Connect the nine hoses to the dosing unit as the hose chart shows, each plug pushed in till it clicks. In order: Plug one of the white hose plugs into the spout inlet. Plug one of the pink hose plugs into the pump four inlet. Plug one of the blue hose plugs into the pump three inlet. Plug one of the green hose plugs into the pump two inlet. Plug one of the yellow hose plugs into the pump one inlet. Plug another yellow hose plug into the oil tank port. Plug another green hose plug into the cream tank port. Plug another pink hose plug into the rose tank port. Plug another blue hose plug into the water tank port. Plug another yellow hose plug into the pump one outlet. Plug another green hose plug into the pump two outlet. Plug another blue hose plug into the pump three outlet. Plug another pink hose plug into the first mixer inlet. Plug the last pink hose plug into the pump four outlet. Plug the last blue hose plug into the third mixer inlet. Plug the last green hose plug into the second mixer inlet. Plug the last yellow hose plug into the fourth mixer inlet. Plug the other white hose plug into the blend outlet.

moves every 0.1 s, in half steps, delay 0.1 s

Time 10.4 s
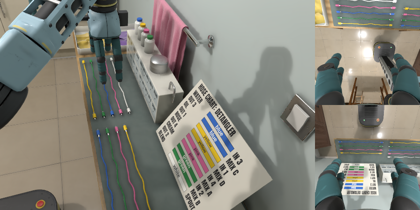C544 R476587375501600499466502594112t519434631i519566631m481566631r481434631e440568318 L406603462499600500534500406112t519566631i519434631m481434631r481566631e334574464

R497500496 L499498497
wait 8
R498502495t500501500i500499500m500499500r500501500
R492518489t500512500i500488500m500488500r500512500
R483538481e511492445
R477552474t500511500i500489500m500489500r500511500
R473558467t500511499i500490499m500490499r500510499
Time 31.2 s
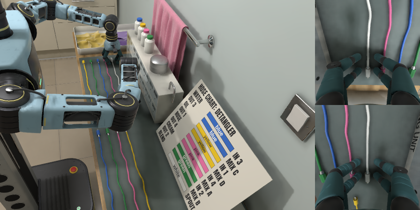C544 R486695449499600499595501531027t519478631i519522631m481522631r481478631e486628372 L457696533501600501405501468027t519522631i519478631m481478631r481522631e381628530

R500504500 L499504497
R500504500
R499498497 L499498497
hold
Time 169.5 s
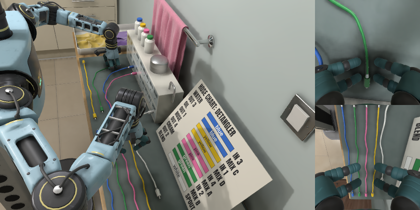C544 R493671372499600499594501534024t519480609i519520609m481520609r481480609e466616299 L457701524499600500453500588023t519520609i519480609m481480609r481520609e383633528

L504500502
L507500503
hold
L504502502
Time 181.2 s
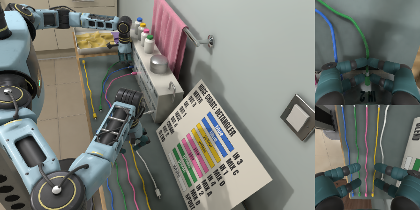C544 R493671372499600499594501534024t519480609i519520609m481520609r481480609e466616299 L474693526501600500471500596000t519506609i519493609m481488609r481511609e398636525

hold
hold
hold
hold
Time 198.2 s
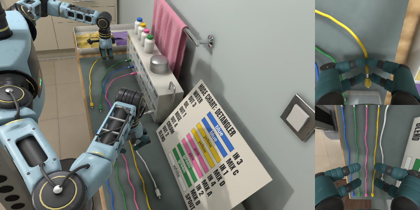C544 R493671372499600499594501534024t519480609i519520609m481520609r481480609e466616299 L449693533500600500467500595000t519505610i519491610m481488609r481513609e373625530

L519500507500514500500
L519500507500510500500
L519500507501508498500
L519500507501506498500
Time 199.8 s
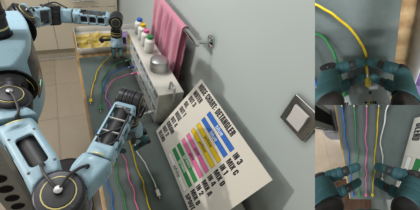C544 R493671372499600499594501534024t519480609i519520609m481520609r481480609e466616299 L463693538501600500477501597000t519505610i519491610m481488609r481513609e387634528

hold
Lt500495497i500507496m500506497r500495497
L502496501t500495496i500508495r500494497
L505496503500498500500m500506496
L509494504
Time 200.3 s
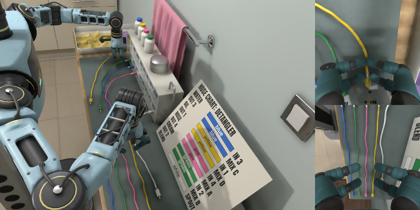C544 R493671372499600499594501534024t519480609i519520609m481520609r481480609e466616299 L463693538501600500477500597000t519505610i519491610m481488609r481513609e387634528

L511496505501496498500
L509496504
L507498503
L506498501500500500500
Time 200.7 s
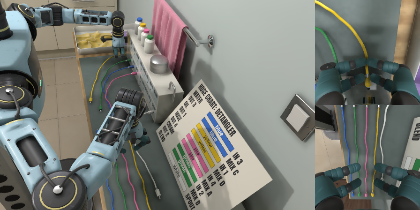C544 R493671372499600499594501534024t519480609i519520609m481520609r481480609e466616299 L465692539501600500475500597000t519505610i519491610m481488609r481512609e389635527

L506500501
hold
L504500502
L502498501
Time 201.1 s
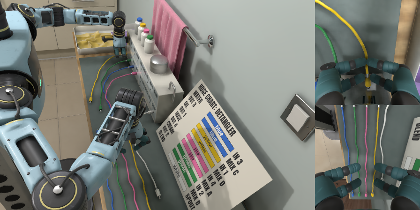C544 R493671372499600499594501534024t519480609i519520609m481520609r481480609e466616299 L466693540501600500475500597000t519505610i519491610m481488609r481512609e390635527

L502498501
L502498501
L504498500
hold
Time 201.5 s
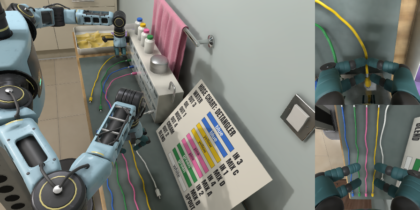C544 R493671372499600499594501534024t519480609i519520609m481520609r481480609e466616299 L467693540501600500475500597000t519505610i519491610m481488609r481512609e391635527

L502498501
L501500503
hold
L504500502
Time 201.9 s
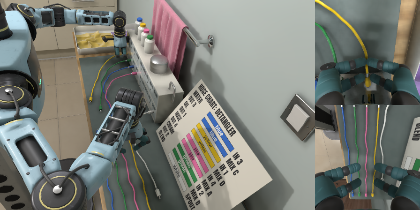C544 R493671372499600499594501534024t519480609i519520609m481520609r481480609e466616299 L467693540501600500475500597000t519505610i519491610m481488609r481512609e391635527

hold
L506498501
L500500500
L498500499
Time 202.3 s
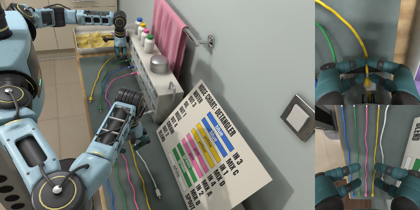C544 R493671372499600499594501534024t519480609i519520609m481520609r481480609e466616299 L467693540501600500475500597000t519505610i519491610m481488609r481512609e392636527

hold
hold
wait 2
Lm500506496r500494496
L501498498t500493494i500511491m500510493r500491493
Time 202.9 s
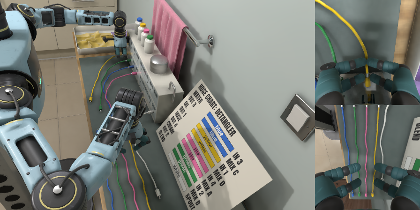C544 R493671372499600499594501534024t519480609i519520609m481520609r481480609e466616299 L467693540501600500475500597000t519505610i519491610m481488609r481512609e391636527

Lt500491493i500513490m500512492r500488492
L501496498
Li500513490r500489492
L503496499
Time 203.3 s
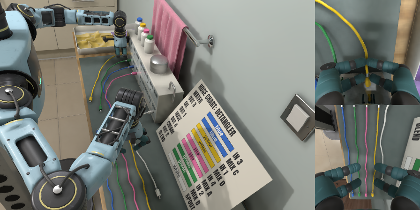C544 R493671372499600499594501534024t519480609i519520609m481520609r481480609e466616299 L467693540501600500475500597000t519505610i519491610m481488609r481512609e392636527

L504498500
hold
L506498501
hold
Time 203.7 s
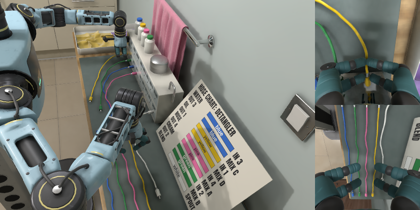C544 R493671372499600499594501534024t519480609i519520609m481520609r481480609e466616299 L467692540501600500475500597000t519505610i519491610m481488609r481512609e392636527

L506500501
L506500501
hold
L508498502
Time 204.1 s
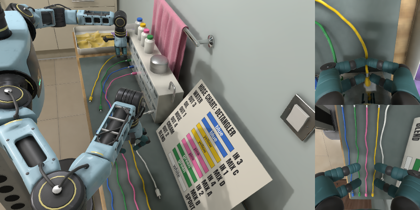C544 R493671372499600499594501534024t519480609i519520609m481520609r481480609e466616299 L468693540501600500475500597000t519505610i519491610m481488609r481512608e392636526

hold
L511498501
hold
L506498501
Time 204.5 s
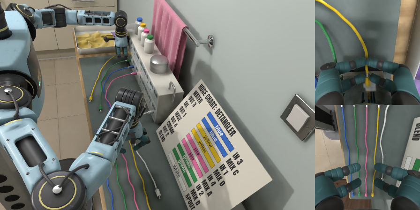C544 R493671372499600499594501534024t519480609i519520609m481520609r481480609e466616299 L469693541501600500475500597000t519505610i519491610m481488609r481512608e393636526

L506498501
hold
L508498502
hold
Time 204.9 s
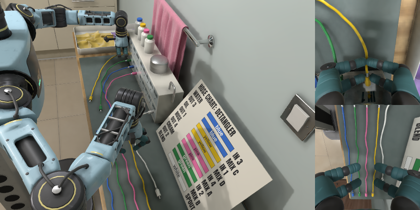C544 R493671372499600499594501534024t519480609i519520609m481520609r481480609e466616299 L469692541501600500475500597000t519505610i519491610m481488609r481512608e394636526

L510498503
L510500503
hold
hold
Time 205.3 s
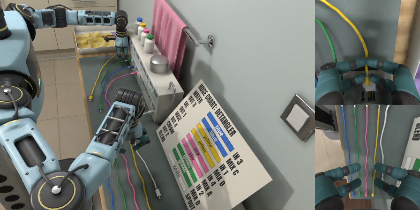C544 R493671372499600499594501534024t519480609i519520609m481520609r481480609e467616299 L469692541501600500475500597000t519505609i519491610m481489609r481511608e394636526

L504500500
L499500497
L495500497m500511492
L493500497
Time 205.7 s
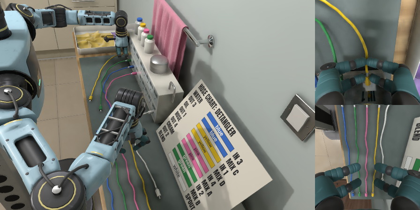C544 R493671372499600499594501534024t519480609i519520609m481520609r481480609e466616299 L469692541502600500475500597000t519505609i519491610m481489609r481511608e394636526

L493500497
hold
hold
hold
hold
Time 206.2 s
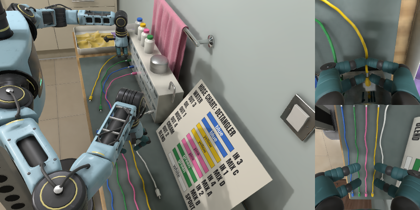C544 R493671372499600499594501534024t519480609i519520609m481520609r481480609e466616299 L469692541501600500475500597000t519505610i519491610m481489608r481511608e393636526

L493498497
L491498496
hold
Lt500493495i500511493m500508495r500493496
Lt500495496i500507495m500504497r500496498
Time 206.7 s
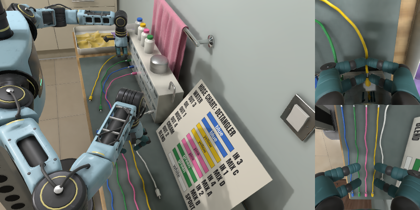C544 R493671372499600499594501534024t519480609i519520609m481520609r481480609e466616299 L468692540501600500475500597000t519505610i519491610m481490608r481511607e392636527

Lt500496497i500506496m500502499r500498499
hold
Lt500496497i500506496
hold
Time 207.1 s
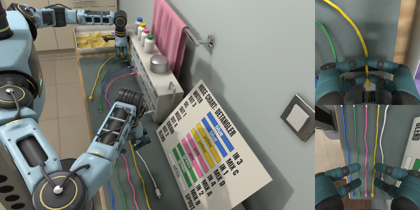C544 R493671372499600499594501534024t519480609i519520609m481520609r481480609e466616299 L468692540501600500475500597000t519505610i519491610m481490607r481511608e392636527

hold
Lt500498497i500504496m500501499r500499499
L496502498t500504499i500499498m500497501r500503501
Lt500509499i500492499m500493502r500507502
Lt500513500i500490500m500491502r500508502
